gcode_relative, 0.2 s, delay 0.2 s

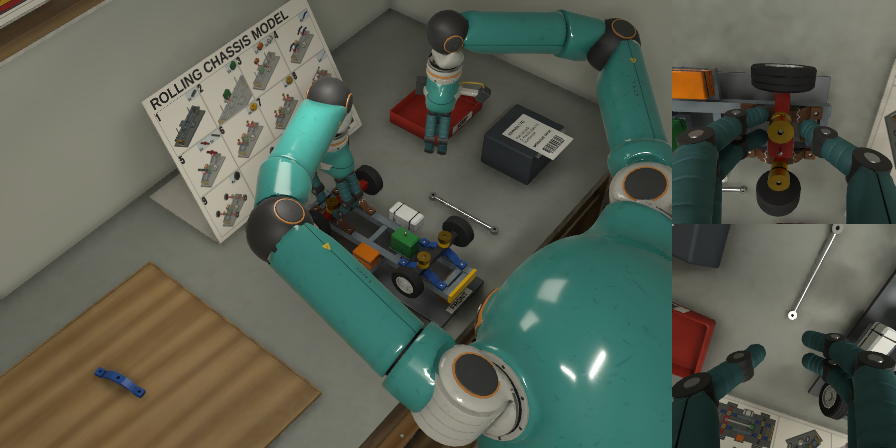R 483 -242 142, 0 0 -100, -53 85 0, 33, tips 0 -26 145, 12 24 146, -12 24 146. L 540 -16 108, 0 0 -100, 100 4 0, 28, tips 0 23 146, 12 -22 147, -12 -22 146. Base. Camera -257 808 1315, 46 -49 -74, -73 -68 -1

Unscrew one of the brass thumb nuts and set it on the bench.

T1 G91 G1 X0.0 Y0.0 Z0.0 A0.0 B0.0 C0.0 S32.4
T2 G91 G1 X0.0 Y0.0 Z-1.3
